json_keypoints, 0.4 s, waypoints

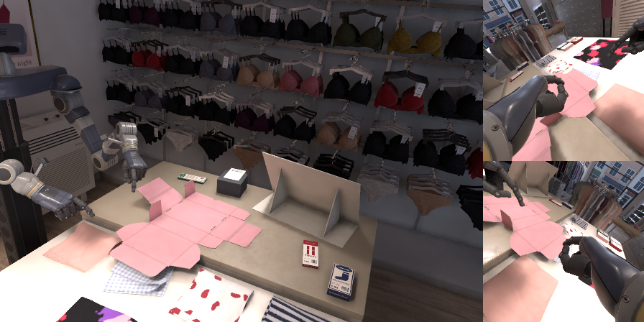R 563 -179 143, 12 27 -96, 95 26 19, 0, tips 33 78 95, 29 110 121, 6 40 64, -9 37 59, -22 38 55. L 576 60 156, 6 -35 -94, -94 29 -17, 0, tips 33 -78 94, 29 -109 121, 6 -40 64, -10 -37 59, -22 -38 55. Base. Camera 1460 -783 820, -40 82 -41, 88 46 7
{"right": {"points": [548.2, -211.3, 257.4, 553.3, -181.6, 140.8, 572.2, -176.4, 144.7], "thumb": [33.0, 78.3, 94.6], "index": [28.6, 110.0, 121.4], "middle": [5.6, 40.1, 63.7], "ring": [-9.5, 37.4, 58.5], "little": [-21.9, 37.7, 54.5]}, "left": {"points": [568.2, 101.5, 267.9, 566.4, 62.8, 153.9, 585.2, 57.0, 157.3], "thumb": [33.0, -78.3, 94.0], "index": [28.9, -109.5, 121.5], "middle": [5.7, -39.9, 63.5], "ring": [-10.0, -37.4, 58.5], "little": [-22.0, -37.6, 54.6]}, "base": [0.0, 0.0, 0.000]}

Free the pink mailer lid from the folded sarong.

{"right": {"points": [625.9, -219.3, 186.1, 626.3, -189.9, 69.3, 645.4, -185.0, 72.3], "index": [28.4, 109.9, 121.4], "middle": [5.6, 40.1, 63.6], "ring": [-9.6, 37.4, 58.4], "little": [-21.8, 37.9, 54.7]}, "left": {"points": [650.5, 37.6, 192.9, 641.5, -9.2, 82.3, 660.5, -15.1, 85.1], "thumb": [33.1, -78.9, 94.2], "index": [29.2, -109.0, 121.7], "middle": [5.7, -40.0, 63.4], "ring": [-10.0, -37.3, 58.4], "little": [-21.7, -37.7, 54.6]}, "base": [-0.2, 0.1, 0.000]}
